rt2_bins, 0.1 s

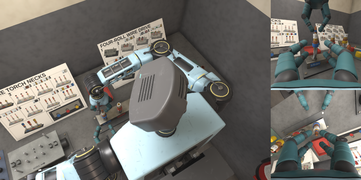R 371 116 181, 0 0 -100, 42 91 0, 18, tips 18 -17 131, 19 17 131, -19 17 131, -19 -17 131. L 290 152 120, 90 -38 22, -39 -92 0, 42, tips 19 29 131, 19 -30 132, -19 -29 131, -19 29 131. Base. Camera -88 165 1079, 45 -23 -86, -49 -87 -2

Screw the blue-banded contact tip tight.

0 129 128 127 128 128 128 214 128 128 128 128 128 128 128 128 128 128 128 128 128 128 128 128 128 128 159 128 128 128 128 128 128 128 128 128 128 128 128 128 128 128
